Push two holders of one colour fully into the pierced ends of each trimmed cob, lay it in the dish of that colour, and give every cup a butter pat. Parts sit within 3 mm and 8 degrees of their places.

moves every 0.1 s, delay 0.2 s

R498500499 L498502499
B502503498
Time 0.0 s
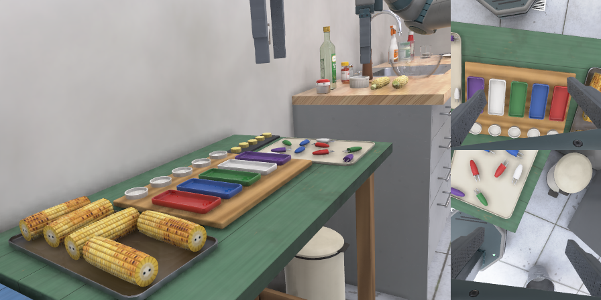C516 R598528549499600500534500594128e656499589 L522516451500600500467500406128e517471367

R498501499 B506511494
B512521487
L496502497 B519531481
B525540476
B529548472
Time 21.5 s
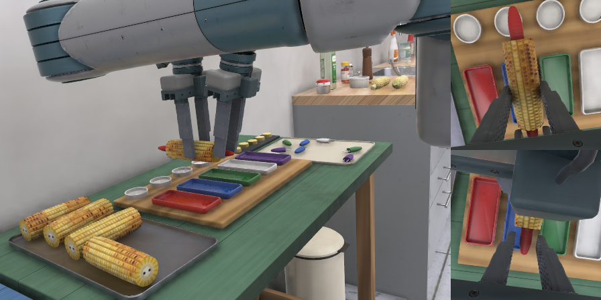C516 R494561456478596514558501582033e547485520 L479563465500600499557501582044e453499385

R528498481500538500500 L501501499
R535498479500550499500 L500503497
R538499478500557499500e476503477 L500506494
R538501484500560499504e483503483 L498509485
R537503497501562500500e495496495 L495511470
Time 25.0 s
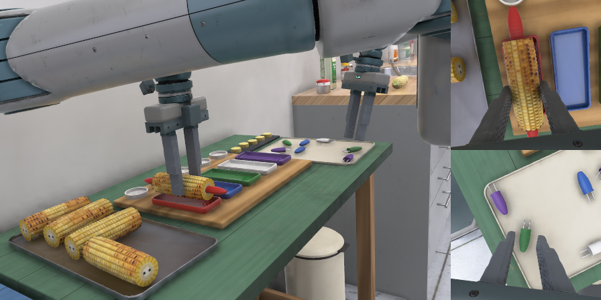C516 R578576518476596490464501593034e679495528 L475574440500600499557501582044e446505360

L501505498500499500500
R500499499 L501508498
L501509498
L501507498
L500504499501500500514
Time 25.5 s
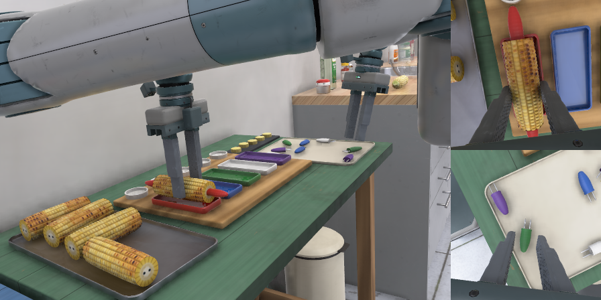C516 R578576518476597490464501593034e678495528 L475576440500600499556501583044e446506360

L500501499501500500513
hold
hold
L500496499
L500490499
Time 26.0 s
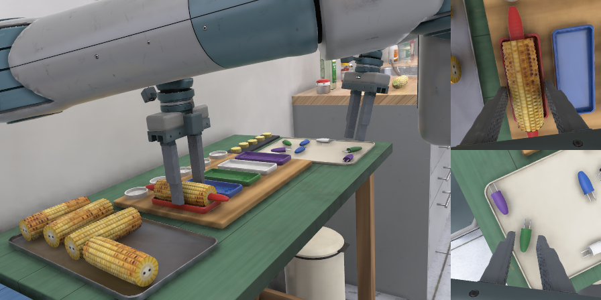C516 R578576518476597490464501593034e678495528 L475578439500600500556500583057e446507359

L500480498
L500471495
L497466487500501500500
L491471472
L483480455500502500503
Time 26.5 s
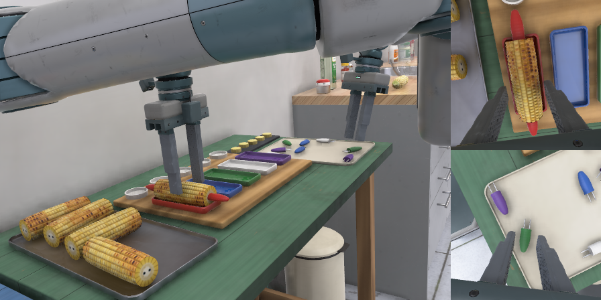C516 R578576518476597490464501593034e678495528 L475571439500600500556500583057e445504359

L476492438500502500500
L472501427500503500500
L470507422499503500500
L470510421499503500503e507499414
L471511423499503500495
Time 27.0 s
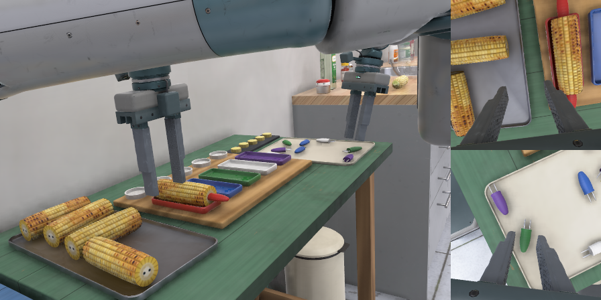C516 R578576518476597490464501593034e678495528 L467566416499600501559500581057e444500337

L474510431
L480509447500502500500
L486507465
L493504483
hold
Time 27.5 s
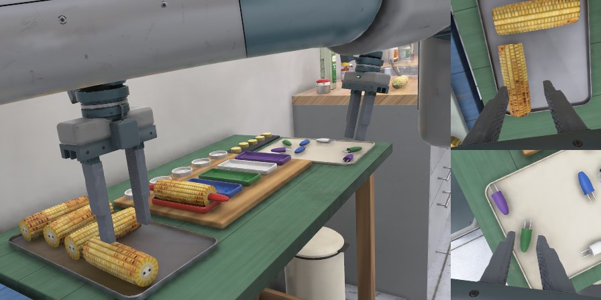C516 R578576518476597490464501593034e679495528 L457570386499600501562500578055e450501303

L500499499
hold
hold
R500507499 L500509499
R500514499500500500490 L500519499500501500500
R500519499 L499526499
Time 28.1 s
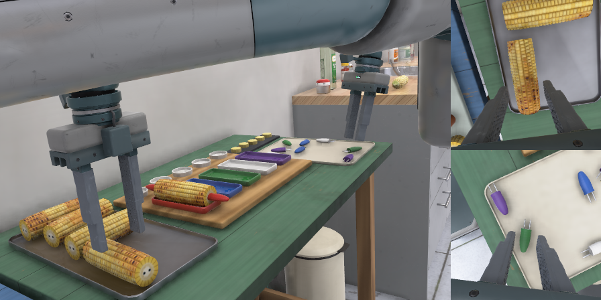C516 R578576518476597490464501593034e678495529 L456571384499600500562500578055e452501298

R500518499 L499526499
R500513499 L500520499
R501508499 L501514498
hold
R501501499500501500476 L501502499500500500460
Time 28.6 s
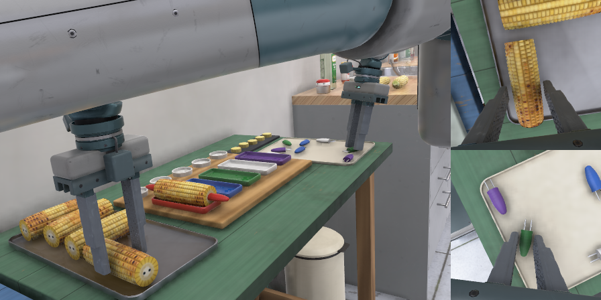C516 R578583518476597490464501593024e676496530 L455581384500600500563500578055e452505299

L501500499500500500460
L501500499500500500460
L501499499500500500490
L501499499500500500490
L501499499500500500490
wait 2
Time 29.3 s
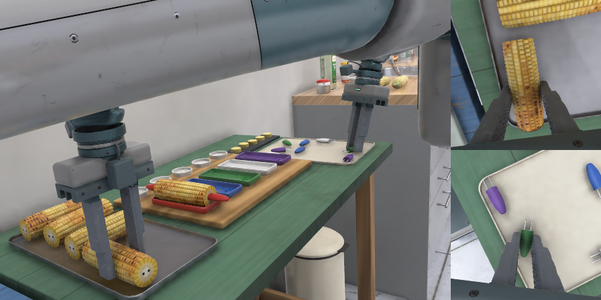C516 R578584518476597490464501593018e676496530 L455582383499600500563501578044e452506299

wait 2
R501491499500492500500 L501492499
R501482498500483500500 L502483500
R502469498500468500500 L505470507e496487506
R504461496500456500500 L508461515e492481518
R504456496500445500500 L514455534500499500500
R502456495500439500500 L520455551
R496464494500436500500e463495523 L526464567
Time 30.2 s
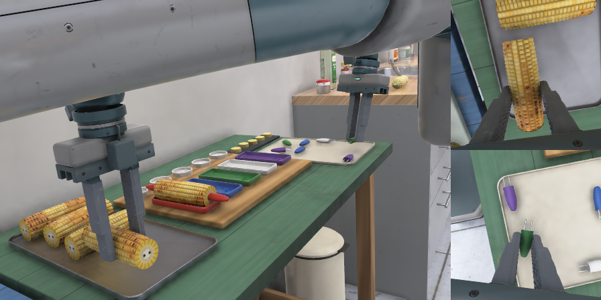C516 R579576517480597483437501577018e676495530 L457574385499600500563500578044e451502301

R491475493500435500500 L529476574500499500500
R484486491500435499500 L530487575
R480494489500435499500 L531493574501498500500
R477498488500435499500 L531496573
R475499489500436500500 L530497573
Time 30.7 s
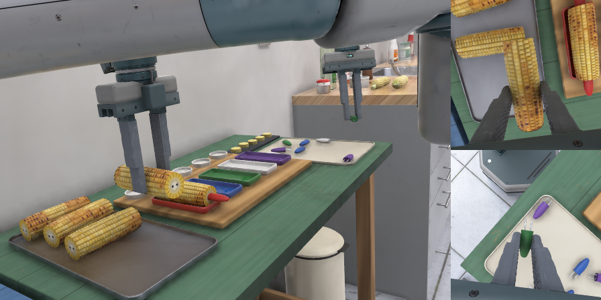C516 R576562514502597474400500493018e661494538 L466561413500600499562501579044e444497332

R474499490500436501500 L530500574501499500500
R474500491500436501500e434484513 L529502574501498501500e520500577
R474500492500436500500e437481509 L530504574e526501575
R474499493500436500500e441483506 L530504574e530500573
R473498493500436500500 L531503573502499500500
